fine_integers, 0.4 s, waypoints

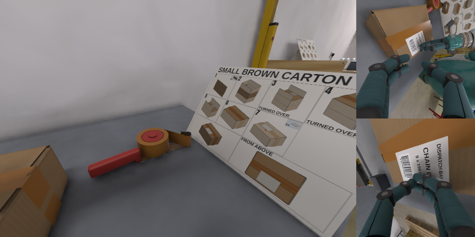R 224 352 918, -15 55 -82, 19 -80 -57, 0, tips 0 -6 145, 12 3 146, -12 3 146. L 196 504 1017, 23 -70 -68, -9 -71 70, 22, tips 0 20 145, 12 -19 147, -12 -19 147. Base. Head 0 26. Camera 200 0 1072, 90 0 -44, 0 -100 0
22354,35189,91768,-25225,-2972,1140,0,0,-602,14455,1152,303,14578,-1151,255,14618,19631,50414,101712,23399,50,3184,2175,0,2016,14545,1151,-1878,14667,-1151,-1859,14676,0,0,0,-17,4523

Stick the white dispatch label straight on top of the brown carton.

22155,35789,90968,-25214,-2952,1131,0,0,-376,14445,1152,234,14585,-1152,300,14563,19725,50395,101717,23396,55,3180,2190,0,2019,14541,1152,-1866,14672,-1151,-1912,14668,-42,41,4,64,4496
